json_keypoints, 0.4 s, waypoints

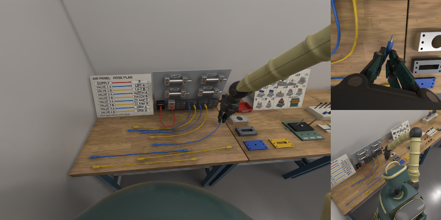R 648 -306 86, 10 -1 -99, -15 -99 0, 12. Head 6 43. Camera 132 8 610, 73 7 -68, 10 -100 0
{"arm": {"points": [635.8, -304.2, 205.8, 650.7, -290.2, 86.5, 646.1, -321.5, 86.4]}, "head": [0.099, 0.751]}

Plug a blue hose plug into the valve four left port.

{"arm": {"points": [686.0, -285.7, 205.7, 698.6, -273.8, 86.5, 701.2, -293.6, 86.5]}, "head": [0.096, 0.749]}
